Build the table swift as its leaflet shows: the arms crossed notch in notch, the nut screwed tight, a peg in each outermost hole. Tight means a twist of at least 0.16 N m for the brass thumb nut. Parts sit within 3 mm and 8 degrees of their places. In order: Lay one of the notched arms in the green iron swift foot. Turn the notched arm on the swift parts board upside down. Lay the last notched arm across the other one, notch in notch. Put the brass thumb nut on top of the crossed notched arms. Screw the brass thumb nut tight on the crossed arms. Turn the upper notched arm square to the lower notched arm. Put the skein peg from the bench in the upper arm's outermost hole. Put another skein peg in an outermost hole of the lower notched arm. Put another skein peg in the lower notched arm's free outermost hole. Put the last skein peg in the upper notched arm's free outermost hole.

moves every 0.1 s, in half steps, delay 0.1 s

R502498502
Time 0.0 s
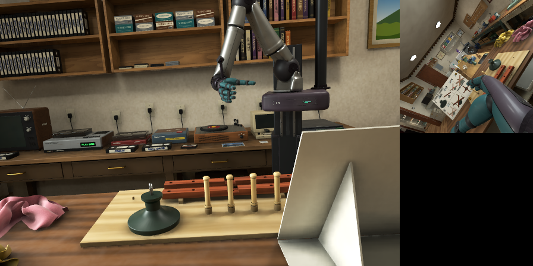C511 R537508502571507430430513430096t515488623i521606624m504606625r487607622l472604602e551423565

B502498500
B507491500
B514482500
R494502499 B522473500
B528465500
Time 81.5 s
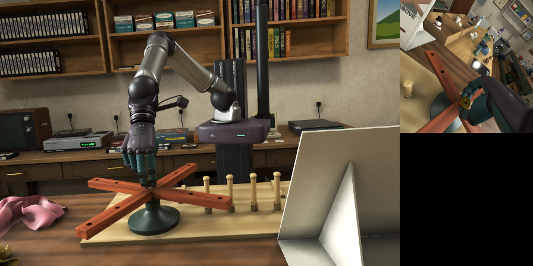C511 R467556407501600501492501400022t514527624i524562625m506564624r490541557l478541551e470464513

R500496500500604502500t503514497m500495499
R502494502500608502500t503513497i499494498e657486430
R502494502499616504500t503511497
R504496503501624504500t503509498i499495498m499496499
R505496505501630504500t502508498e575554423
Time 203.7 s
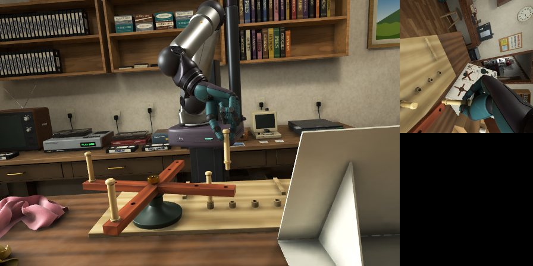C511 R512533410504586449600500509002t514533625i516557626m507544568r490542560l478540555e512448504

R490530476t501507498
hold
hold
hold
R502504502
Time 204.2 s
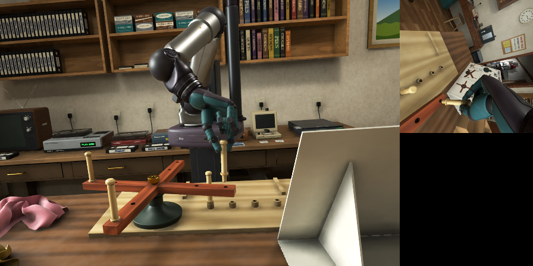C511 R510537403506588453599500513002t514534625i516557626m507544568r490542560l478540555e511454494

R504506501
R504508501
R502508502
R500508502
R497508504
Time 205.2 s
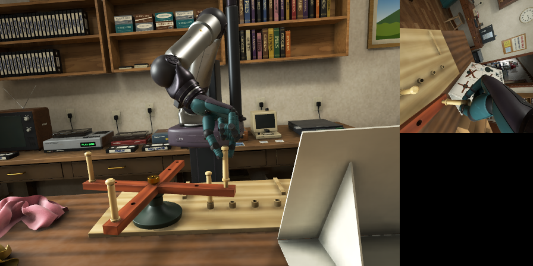C511 R511541402506588453599500513002t514534625i516557626m507544568r490542560l478540555e512455493

hold
R500500502
hold
Rt502506498
hold
R497502504
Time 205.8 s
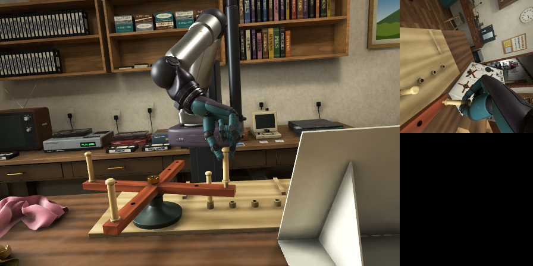C511 R511542402506588453599500513002t515534625i516557626m507544568r490542560l478540555e512456492

R497508504
R497512504
R500514502
R500512502
R499508504
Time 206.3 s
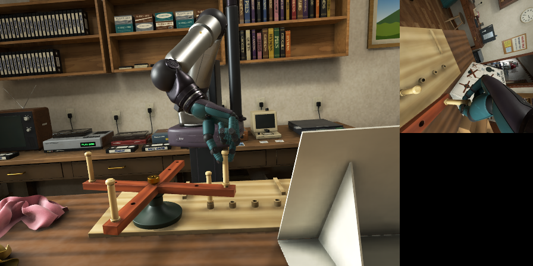C511 R511543402506588453599500513002t516534625i516557626m507544568r490542560l478540555e512456492

R499504504
hold
hold
hold
hold
Rt500503499i501496499
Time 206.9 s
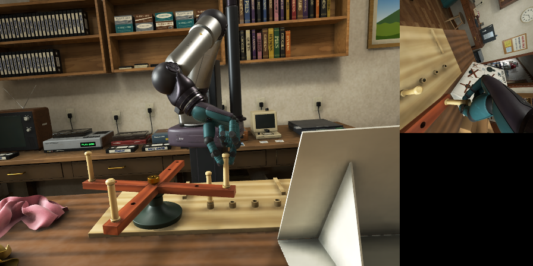C511 R511545402506588453599500513002t516533625i516557626m507544568r490542560l478540555e512457491

Rt500501500i500499500
Rt500498500i500502500
R497498504t500496500i499504500
Rt500490500i499512499m500500502r500500502l500500501
Rt500490500i499512499m500499503l500499502
Rt500495500i500508500m500499504l501498503
Ri500502500m500499503r500500502l501499503
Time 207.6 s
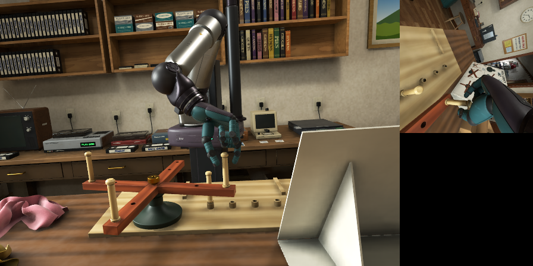C511 R511545403506588453599500513018t515523625i515569625m507543570r490541562l478540556e512457491

Rt500501500m500500502r500500502
Rm500500502r500500502
Rr500500502l500500501
Rm499501502
R497496518r500499501
R491490541r500499501
R483498568498502500500
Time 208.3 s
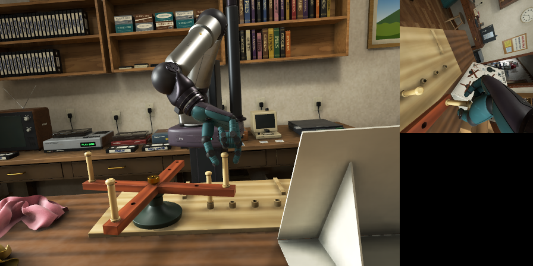C511 R511545404506588453599500513018t515524625i515570626m506544574r490541565l479539559e512456492

R472520589494504499500
R462546597490506498500e490472535
R458564597488506498500e489482520
R461568579490506498500
R468566552492506499500
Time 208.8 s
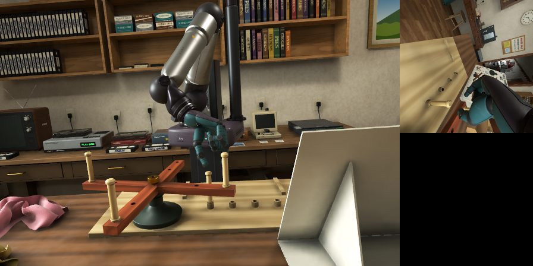C511 R504552422505585447600500509018t515524625i515570626m506544574r490540566l479539559e510450500

R479556519494504499500
R489540490
R497522481
R500508486
hold
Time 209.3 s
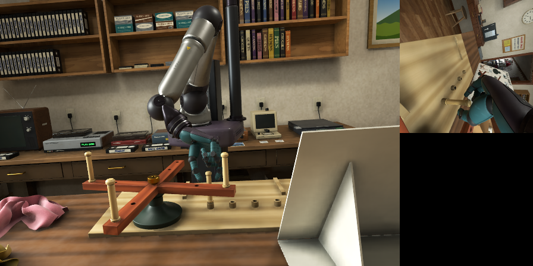C511 R501562424504583444600500507018t515524625i515570626m506544574r490540566l479539559e508453494

hold
hold
Rt500506500i500494500
hold
Rt500506500i500494500
Rt499505500i500493500
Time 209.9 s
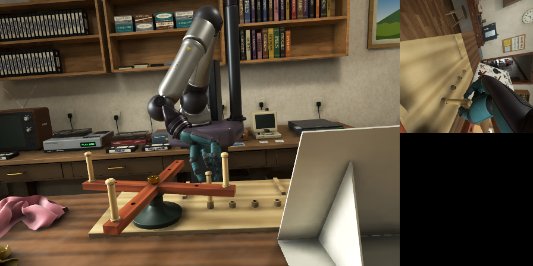C511 R501562423504583444600500507011t515529625i515565626m506544575r490540566l479539559e509454494

Rt499505500i500494500
Rt500505500i501493500
Rt500505500i501493500
Rt501503499i501496499
Rt501506498i501494497m501500497r500500498l500501499
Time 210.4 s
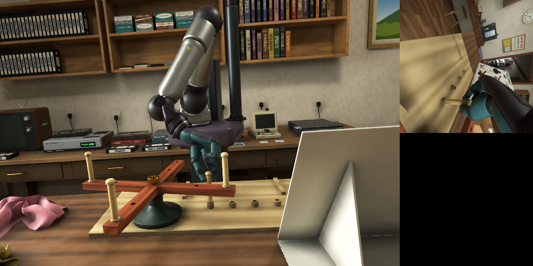C511 R501562423504583444600500507003t515533625i516558627m506544575r490540566l479539559e509454494

Rr500500497l501500498
Rm500500497l501500497
Rm500500497r500500497l501500497
hold
Rm500500497r500501498
Rl500501499
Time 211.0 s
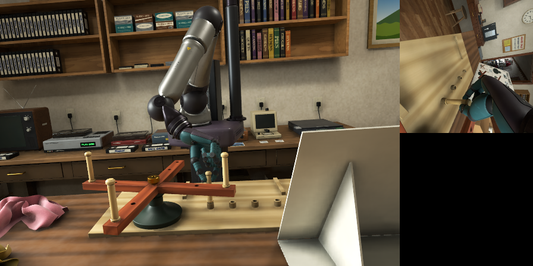C511 R501562423504583444600500507002t515534625i516558626m506544569r490540561l479539555e509454494

hold
R498492502
R498482502
R500470502
R499462504
R499452504
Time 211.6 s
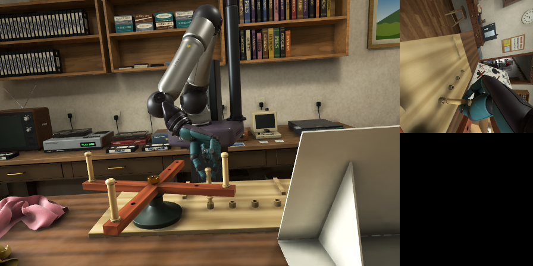C511 R501559423504583444600500507002t515534625i516558625m506544568r490541561l479540555e508452495

R498444502
R498450502
hold
hold
R499496504
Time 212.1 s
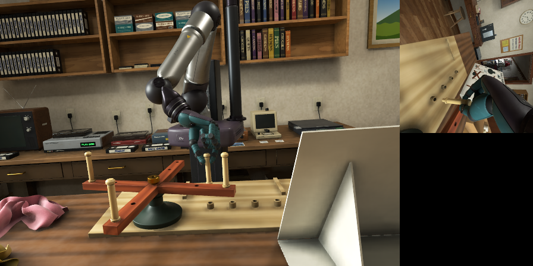C511 R501550423504583444600500507002t515534625i516558625m506544568r490541561l479540555e508448502

hold
R499498504
hold
hold
R500500502
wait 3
R500466502
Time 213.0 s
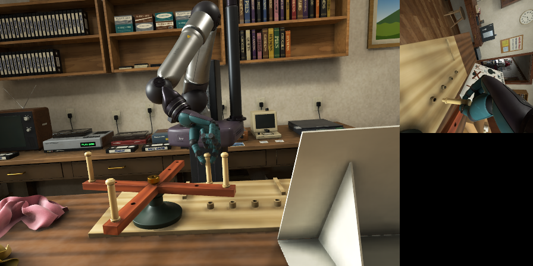C511 R501550423504583444600500507002t515534625i516558625m506544568r490541561l479540555e508448502

R495434507
R478412537502506500500
R456414572506512501500
R435434603508518501500
R422458621510522500500
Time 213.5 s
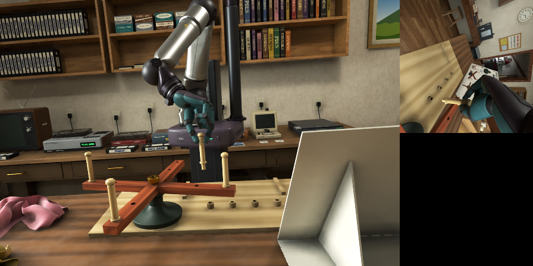C511 R496536431501584446600500503002t515534625i516558625m506544568r490541561l479540555e505441514

R419480627512524500500
R424496620512522500500
R441518594510516500500
R459536564506512499500
R479532533
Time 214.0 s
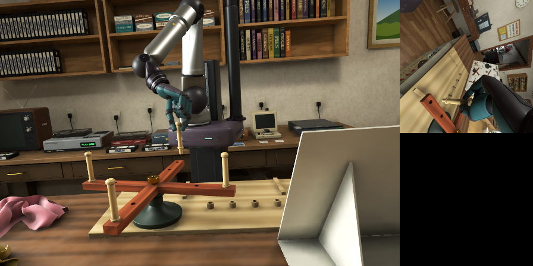C511 R480534455494587452599500488002t515534625i516558625m506544568r490541561l479540555e495434537

R492518513
hold
R498500502502500500500
hold
hold
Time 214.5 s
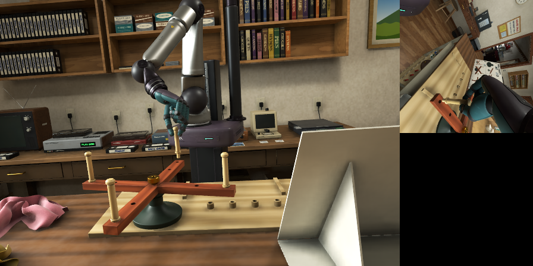C511 R479537458493588453599500485002t515534625i516558625m506544568r490541561l479540555e495434536

R495502503
R491506503
R491508503
R496510501
R498508502e510504485
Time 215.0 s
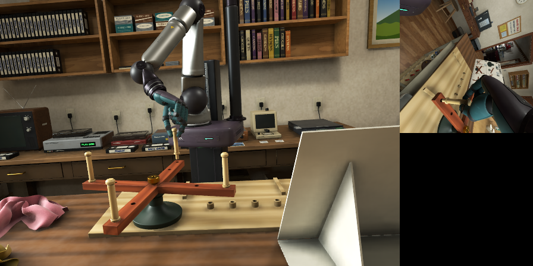C511 R478538458493588454599500486002t515534625i516558625m506544568r490541561l479540555e496435534

R500508502
R500508502
R500508502
R500508502
R500506502
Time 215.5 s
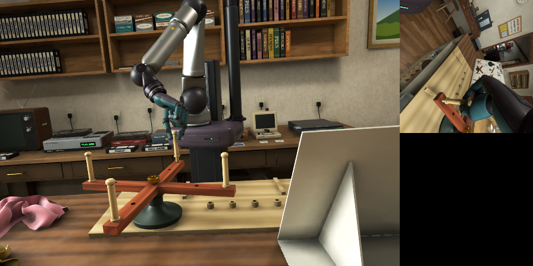C511 R478541458493588454599500486002t515534625i516558625m506544568r490541561l479540555e498435531

hold
hold
hold
R497496504
R498492502
R500490502
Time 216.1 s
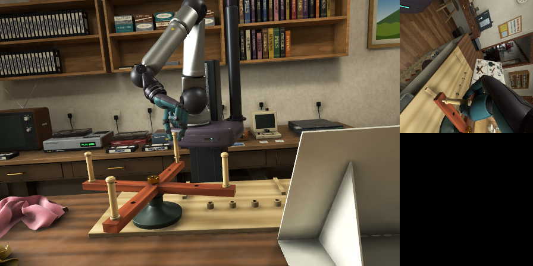C511 R478541458493588454599500486002t515534625i516558625m506544568r490541561l479540555e498435530

R500490500
hold
hold
R500500502
R500502502
R500506502
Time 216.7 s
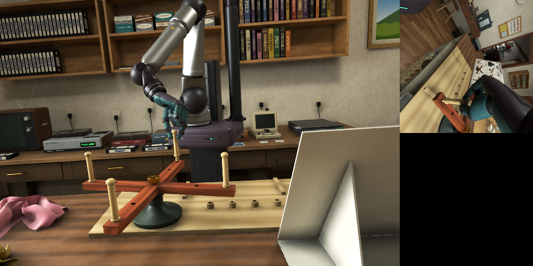C511 R478540458493588454599500486002t515534625i516558625m506544568r490541561l479540555e497435532

R500508502
R500508502
R498506502
hold
hold
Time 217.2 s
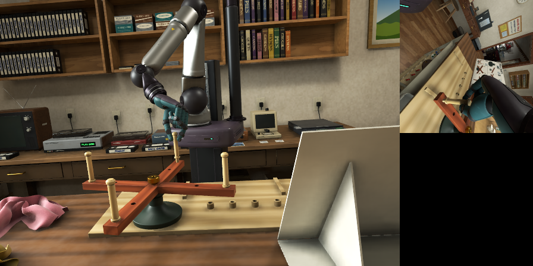C511 R478541458493588454599500486002t515534625i516558625m506544568r490541561l479540555e498436530

R500500502i501496499r500500499
hold
hold
R500504502
R500510502
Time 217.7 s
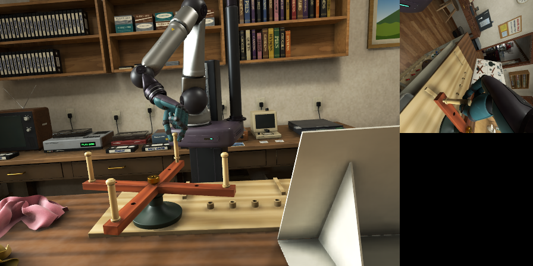C511 R478542457493588454599500486002t515534625i517558626m506544568r490541560l479540555e498436529

R500514502
R500514502
R499512504
R499508504
hold
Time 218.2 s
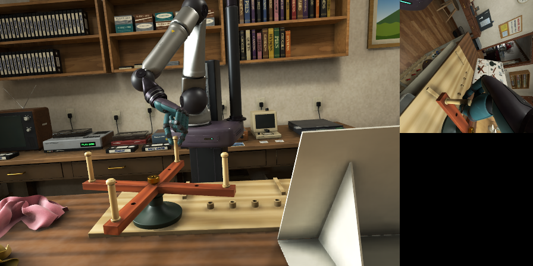C511 R478545458493588454599500486002t515534624i517558626m506544568r490541560l479540555e499436526

R498502502
hold
hold
hold
Rt501503499i500497499
Rt500501500i500499500
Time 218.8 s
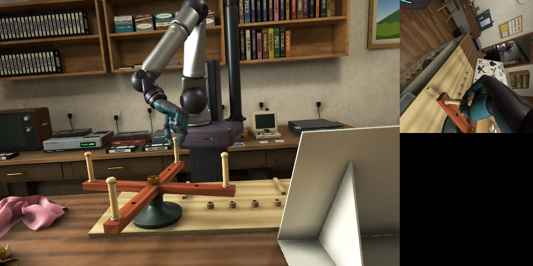C511 R478545458493588454599500486002t515534624i517558626m506544568r490541560l479540555e499437525

Rt500498500i500502500
Rt500496500i500504500
Rt500489500i499511500m500500502r500500502l500500501
Rt500488500i499513500r500499503l500500502
Rt500492500m500500502r500499504l500500503
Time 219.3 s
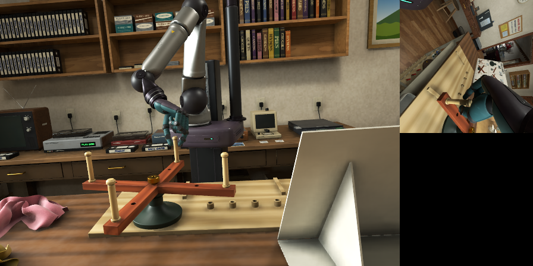C511 R478545458493588454599500486009t515529625i516563626m506544569r490541560l479540555e499437525

Ri499504500m500500502l500500502
Rm500500502r500500502l500500502
Rm500499503r500500502
Rm500500502
Rm500500502l500499501
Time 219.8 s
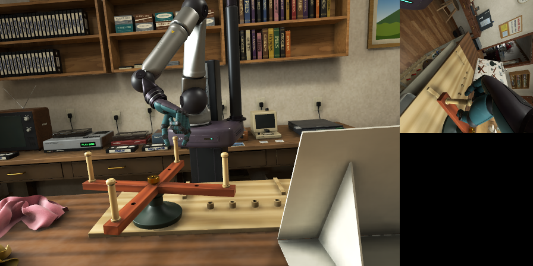C511 R478545458493588454599500486022t515521625i515573626m506543573r490540565l478540558e499437525

R499498504
hold
R503490519
R506476541l501500500
R522452550498490500500
R547426538498474500500
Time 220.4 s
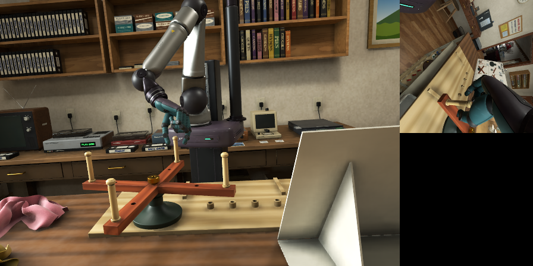C511 R478544460493588454599500486022t515521625i515573626m506543574r490540566l478539559e497435530

R576420516496456499500
R601432500496442501500
R610452495496436499500
R602466494498440500500
R576478496498456498500
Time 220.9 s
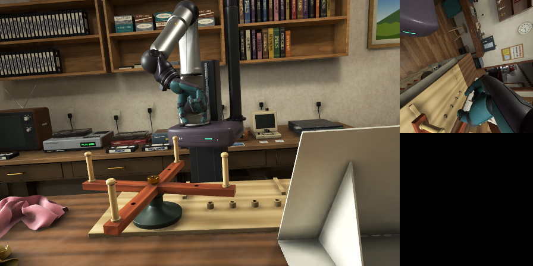C511 R496529464508587451598501518022t515521625i515573626m506543574r490540566l479539559e490434549

R541488498498476498500
hold
R502498502
hold
R500500502500500500500
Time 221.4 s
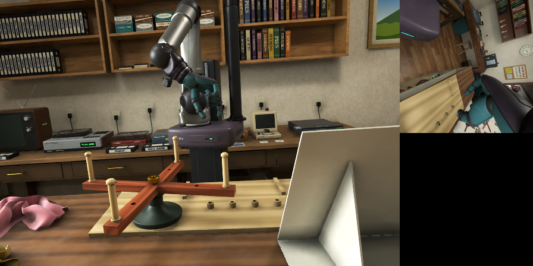C511 R506526463519586453593500537022t515521625i515573626m506543574r490540566l479539559e492434546

hold
hold
hold
R498498502
hold
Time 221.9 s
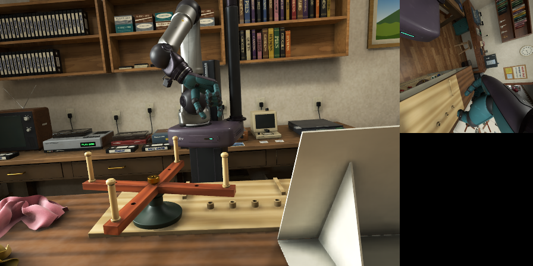C511 R506526463519587453593500537022t515521625i515573626m506543574r490540566l479539559e492434546

hold
hold
hold
hold
hold
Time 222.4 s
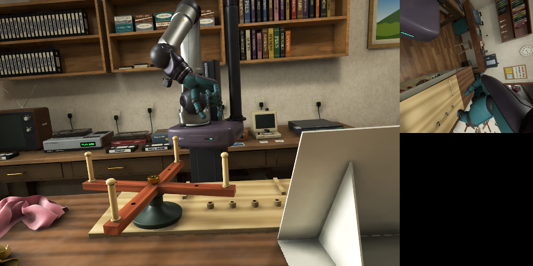C511 R506526463519587453593500537022t515521625i515573626m506543574r490540566l479539559e492434546

done
